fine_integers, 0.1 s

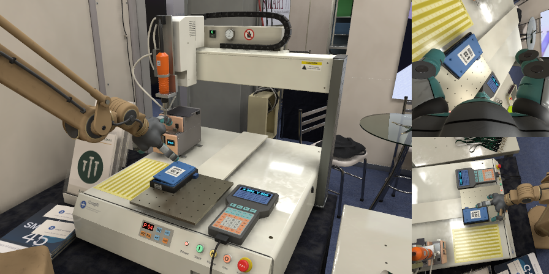R 502 361 204, 55 52 -65, 83 -41 38, 124, tips 0 -72 119, 62 36 120, -63 36 120. Camera 324 -603 595, 30 88 -36, 95 -33 -1
50177,36057,20443,-22238,-16572,-12663,12375,0,-7229,11946,6205,3582,11970,-6312,3644,11993

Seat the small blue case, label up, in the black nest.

50568,36152,20206,-22235,-16571,-12667,12356,0,-7259,11939,6192,3605,12014,-6270,3636,11985
